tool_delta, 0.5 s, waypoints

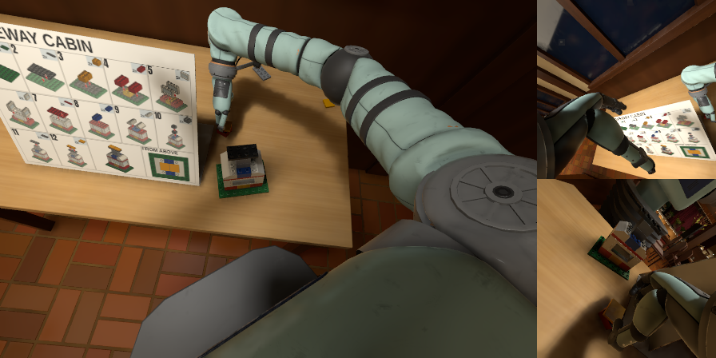R -60 517 399, 0 100 1, -16 1 -99, 29, tips 13 11 91, 13 67 91, 5 37 62. L -185 89 246, 0 100 0, 49 0 -87, 81, tips 13 10 103, 18 -89 104, 3 -90 105. Base. Head -30 55. Camera 1267, 10 91 41, 99 -11 0

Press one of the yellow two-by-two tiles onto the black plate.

R500500496500500500501t501500501i500502503m500500502 L500500500 B500500500 E501500
